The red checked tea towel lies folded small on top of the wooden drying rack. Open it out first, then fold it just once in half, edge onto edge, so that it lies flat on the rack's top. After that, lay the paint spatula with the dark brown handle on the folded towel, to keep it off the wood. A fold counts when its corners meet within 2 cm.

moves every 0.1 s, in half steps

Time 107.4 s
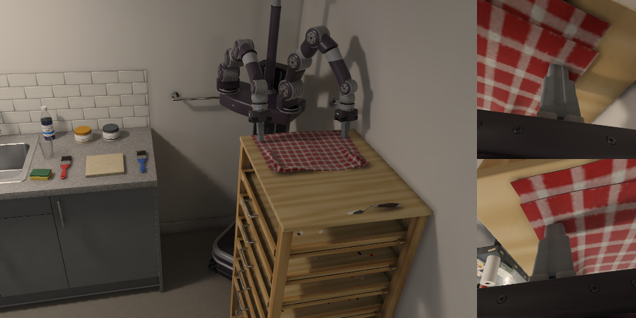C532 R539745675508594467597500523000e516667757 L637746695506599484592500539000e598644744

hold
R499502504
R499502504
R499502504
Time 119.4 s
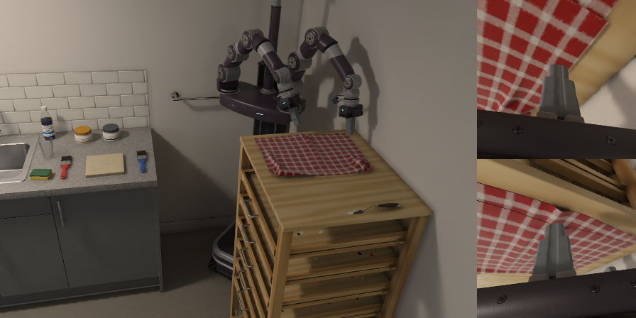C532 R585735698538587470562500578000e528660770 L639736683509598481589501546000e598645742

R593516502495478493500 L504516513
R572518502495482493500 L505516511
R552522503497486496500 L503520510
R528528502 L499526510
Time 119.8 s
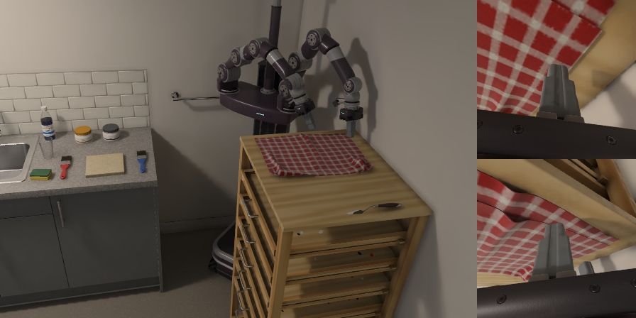C532 R601740698545586474551500586000e536668766 L641740684509598481589501547000e599646741

R512530502 L497526506
R502520500 L498514502
hold
L497498504
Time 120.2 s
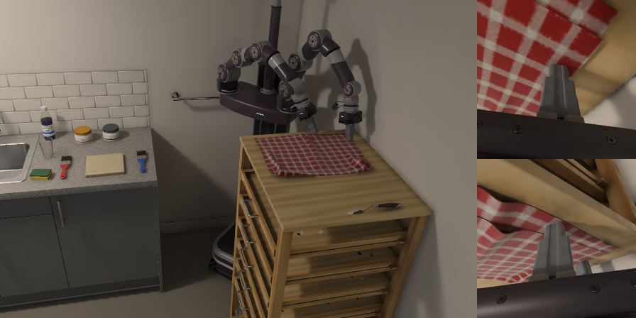C532 R603744698545585474550500587000e537671765 L641744685509598481588501547000e600647740

R497498504
hold
R500500502
R500502500
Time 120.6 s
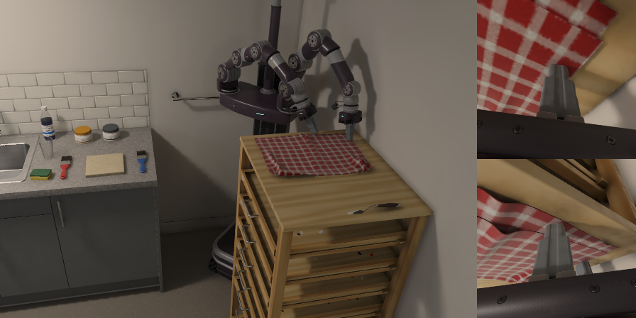C532 R603744698545585474550500587000e537671765 L640744685509598481588501547000e600647740

R498504498
R498504498
R498504500
R498504500
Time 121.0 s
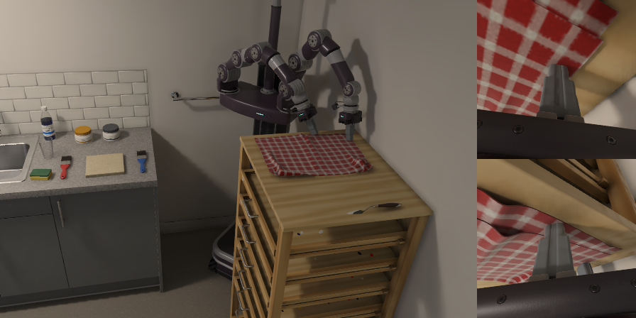C532 R603745697545585474550500587000e538672765 L640744685509598481588501547000e600647740

R498504500
R500506500
R498498502
R497500504
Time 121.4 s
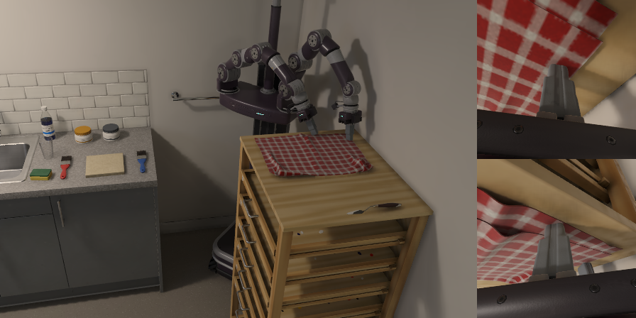C532 R604745697545585473550500587000e538672764 L640744685509598481588501547000e600647740

hold
hold
hold
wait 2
L498500502
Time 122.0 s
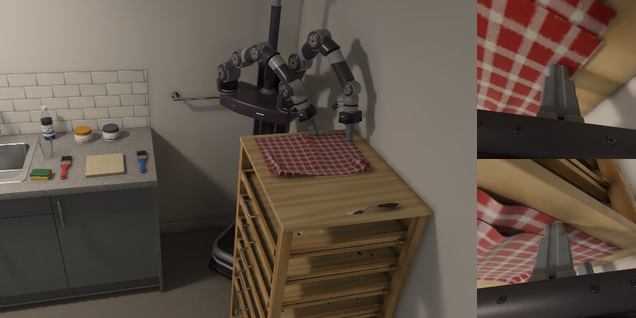C532 R603745697545585473550500587000e538672764 L640744685509598481588501547000e600647740

hold
L498502502
L500502502
L500502502
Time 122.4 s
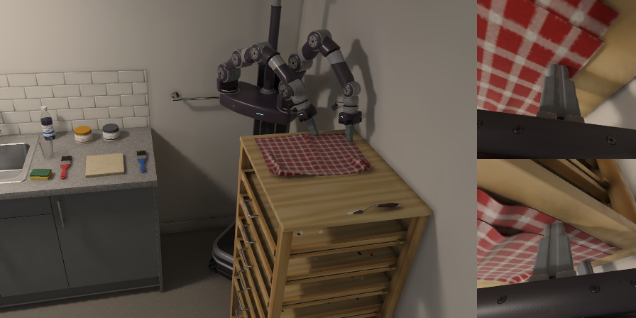C532 R603745697545585473550500587000e538672764 L640745685509598481588501547000e600647740

L497502504
L497502504
hold
L498502502
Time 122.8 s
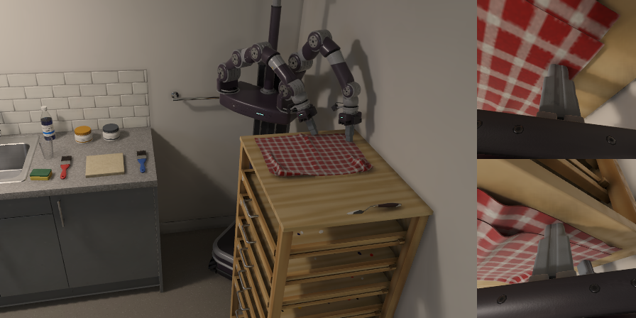C532 R603745697545585473550500587000e538672764 L640746685509598481588501547000e600647740

L498502502
L498502502
R498498502 L498498502
hold
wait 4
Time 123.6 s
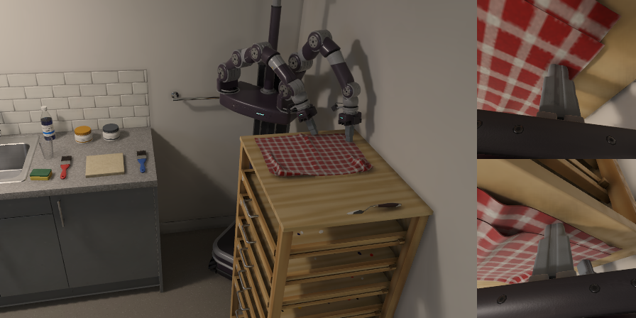C532 R603745697545585474550500587000e538672764 L640746685509598481588501547000e600647739

L497498510
L494498517
L493500519
L493498519
